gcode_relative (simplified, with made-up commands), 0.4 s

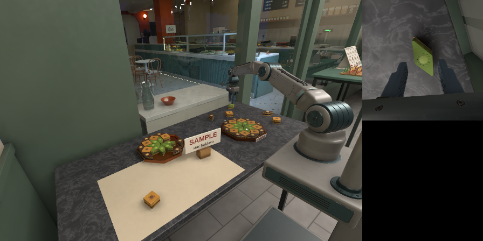R 715 -283 921, 0 0 -100, 93 -38 0, 44. Base. Camera -89 812 1415, 72 -53 -44, -61 -79 -6

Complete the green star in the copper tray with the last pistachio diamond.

G91 G1 X1.2 Y-0.5 Z-18.9 A0.0 B0.0 C-0.3 S43.8
